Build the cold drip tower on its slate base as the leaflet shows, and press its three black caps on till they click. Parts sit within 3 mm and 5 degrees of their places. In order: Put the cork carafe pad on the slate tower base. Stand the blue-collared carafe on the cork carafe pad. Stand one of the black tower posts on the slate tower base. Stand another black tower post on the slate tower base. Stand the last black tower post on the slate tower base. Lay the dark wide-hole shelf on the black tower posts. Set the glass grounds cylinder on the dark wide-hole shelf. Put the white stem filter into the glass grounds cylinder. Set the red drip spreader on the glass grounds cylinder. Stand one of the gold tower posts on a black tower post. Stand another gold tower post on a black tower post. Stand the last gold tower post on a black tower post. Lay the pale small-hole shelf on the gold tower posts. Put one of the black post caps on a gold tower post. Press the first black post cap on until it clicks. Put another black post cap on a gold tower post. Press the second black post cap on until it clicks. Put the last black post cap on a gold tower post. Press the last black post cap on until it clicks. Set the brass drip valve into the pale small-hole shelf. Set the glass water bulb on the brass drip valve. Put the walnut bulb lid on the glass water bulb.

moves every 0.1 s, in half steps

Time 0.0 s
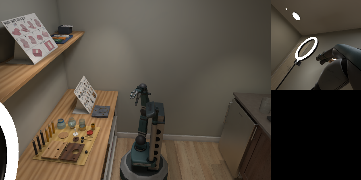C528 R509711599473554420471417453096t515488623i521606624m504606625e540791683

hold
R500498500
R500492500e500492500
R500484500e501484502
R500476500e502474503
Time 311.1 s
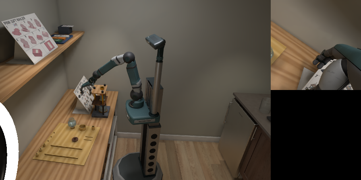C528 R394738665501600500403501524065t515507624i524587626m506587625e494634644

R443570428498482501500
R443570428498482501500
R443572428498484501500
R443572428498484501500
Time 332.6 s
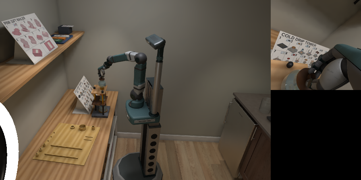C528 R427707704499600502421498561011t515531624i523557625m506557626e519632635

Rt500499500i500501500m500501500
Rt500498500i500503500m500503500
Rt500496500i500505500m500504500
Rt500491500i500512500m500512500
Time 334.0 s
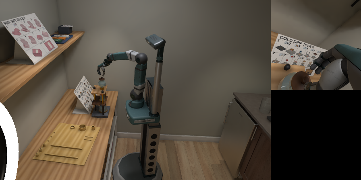C528 R427698704499600502421498561031t515524624i524569625m506570626e520632633

R500430500
R500452500
R500476500
hold
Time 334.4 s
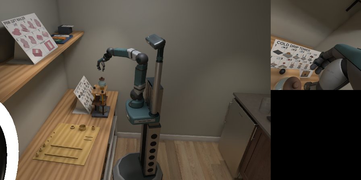C528 R427688704499600502421498561031t515524624i524569625m506570626e521632633

hold
hold
hold
hold
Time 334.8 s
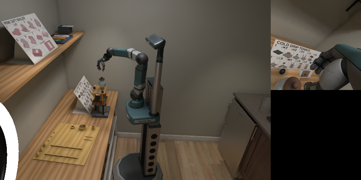C528 R427687704499600502421498561031t515524624i524569625m506570626e521632633

hold
hold
hold
hold
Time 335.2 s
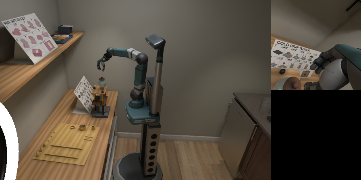C528 R427688704499600502421498561031t515524624i524569625m506570626e521632633

done
